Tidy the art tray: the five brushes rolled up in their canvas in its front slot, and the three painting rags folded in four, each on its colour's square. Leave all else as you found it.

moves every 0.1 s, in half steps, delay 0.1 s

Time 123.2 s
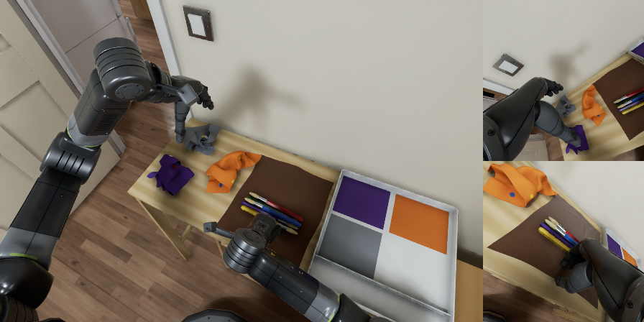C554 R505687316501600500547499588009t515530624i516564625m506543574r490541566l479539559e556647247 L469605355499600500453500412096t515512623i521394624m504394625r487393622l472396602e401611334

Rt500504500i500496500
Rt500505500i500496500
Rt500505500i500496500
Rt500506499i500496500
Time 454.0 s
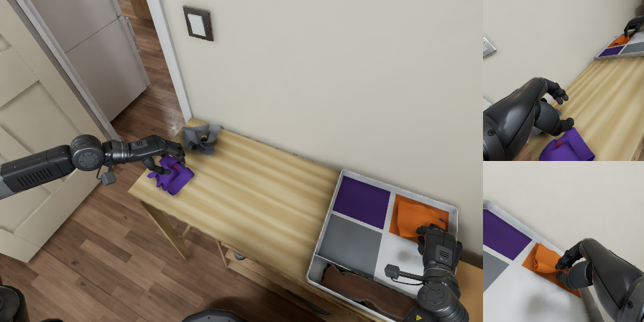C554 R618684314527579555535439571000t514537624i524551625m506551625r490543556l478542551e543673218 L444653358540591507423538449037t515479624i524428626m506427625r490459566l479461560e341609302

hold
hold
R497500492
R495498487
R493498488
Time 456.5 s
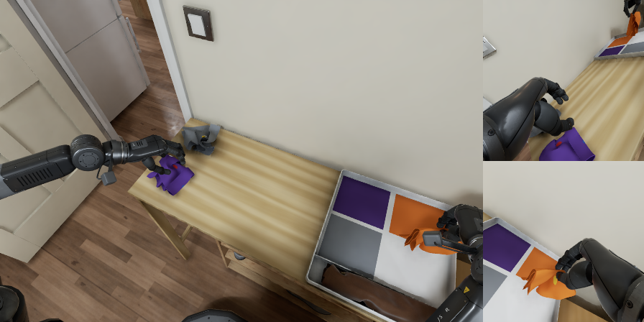C554 R612652305510597521544477587000t514537624i524551625m506551625r490543556l478542551e558658228 L444653358540591507423538449037t515479624i524428626m506427625r490459566l479461560e341609302

R476506451481500511500
R480506463486500509500
R484504474489498506500
hold
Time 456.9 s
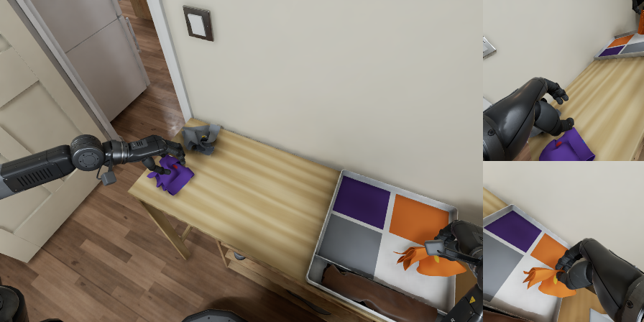C554 R606653295503600507546493589000t514537624i524550625m506551625r490543556l478542551e560658225 L444653358540591507423538449037t515479624i524428626m506427625r490459566l479461560e341609302

R499500496
hold
R499498498
hold
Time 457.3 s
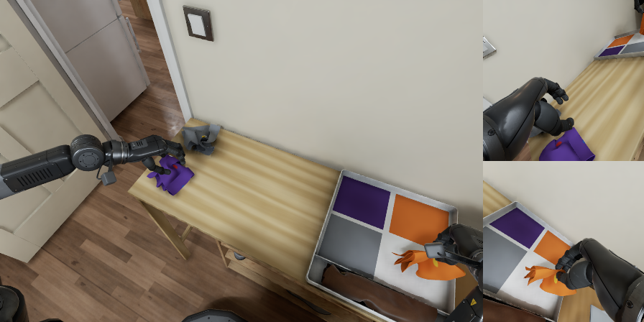C554 R605654294501600504545496589000t514537624i524550625m506551625r490543556l478542551e560658225 L444653358540591507423538449037t515479624i524428626m506427625r490459566l479461560e341609302

hold
hold
hold
hold
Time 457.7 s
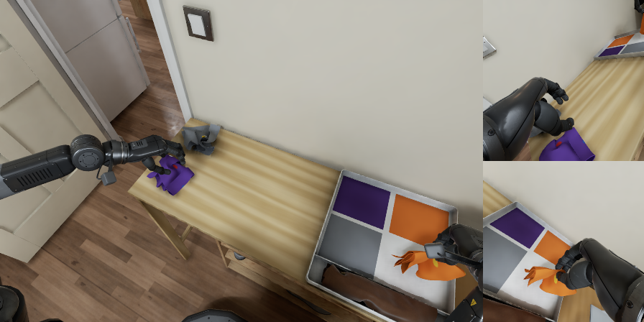C554 R605654293502600504545496589000t514537624i524550625m506551625r490543556l478542551e560658225 L444653358540591507423538449037t515479624i524428626m506427625r490459566l479461560e341609302

hold
hold
hold
hold
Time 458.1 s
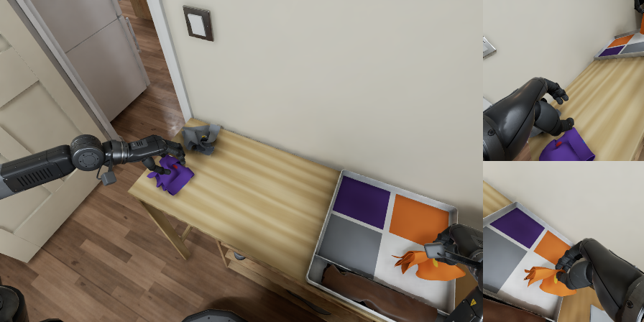C554 R605654293501600504545496589000t514537624i524550625m506551625r490543556l478542551e560658225 L444653358540591507423538449037t515479624i524428626m506427625r490459566l479461560e341609302

hold
R505508509
R511516519
R518524526498500501500
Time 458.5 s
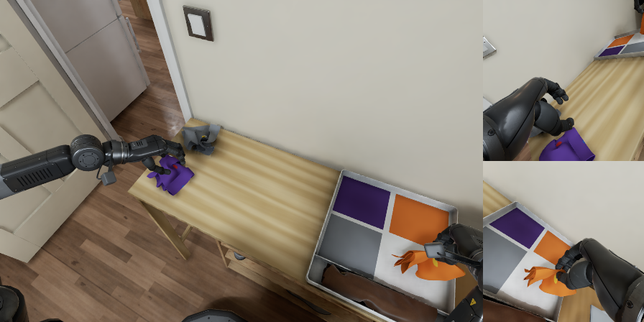C554 R606655294502600504545496589000t514537624i524550625m506551625r490543556l478542551e560658225 L444653358540591507423538449037t515479624i524428626m506427625r490459566l479461560e341609302

R522528530
R524530536
R522530539501502497500
R522528539505500496500
